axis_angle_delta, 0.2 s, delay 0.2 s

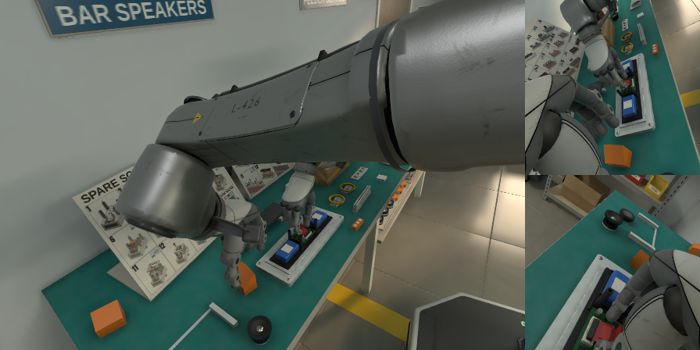R 591 199 56, -6 2 -100, 16 99 1, 12, tips 15 31 134, 17 71 135, 7 47 80, -11 43 71. L 566 486 218, 0 0 -100, -21 98 0, 66, tips 12 -10 134, 26 -92 135, 7 -92 135, -11 -44 71. Base. Camera 347 744 565, 48 -73 -49, -86 -49 -11

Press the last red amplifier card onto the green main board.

right position: 0.0 0.0 -0.6; gripper: 1.5; thumb: 0.0 -0.3 0.0; index: 0.0 0.2 0.0; middle: -0.1 0.0 0.1; ring: 0.0 0.0 0.1
left position: 0.0 0.0 0.0; gripper: 6.6; thumb: 0.0 0.0 0.0; index: 0.0 0.0 0.0; middle: 0.0 0.0 0.0; ring: 0.0 0.0 0.0
base: 0.0 0.0 0.0
